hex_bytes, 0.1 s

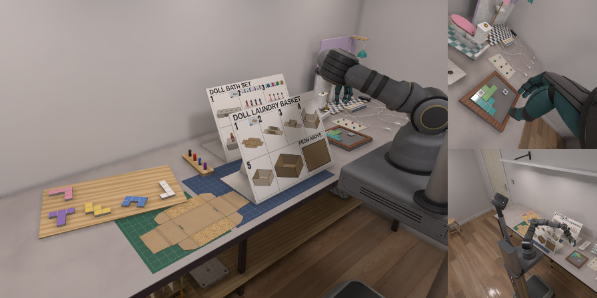R 492 438 1275, 0 100 -1, 82 0 58, 34, tips 13 17 104, 18 62 105, 3 64 105. Base. Camera 636, 1 46 89, 100 -1 0

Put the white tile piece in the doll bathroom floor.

7736F674B7FE80780F8F68007E2801800814802800811807800800800
